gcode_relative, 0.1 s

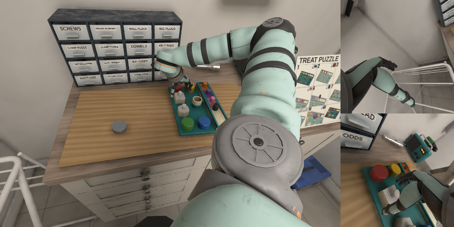R 375 -537 68, 3 1 -100, -27 -96 -2, 72, tips 12 -3 104, 20 81 105, 5 82 105. L 481 202 369, 0 0 -100, -100 0 0, 81, tips 13 10 103, 18 -89 104, 3 -90 105. Base. Head -52 42. Camera 94 -66 490, 39 -58 -71, -78 -62 8

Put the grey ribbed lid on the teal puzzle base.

T1 G91 G1 X0.2 Y0.0 Z3.1
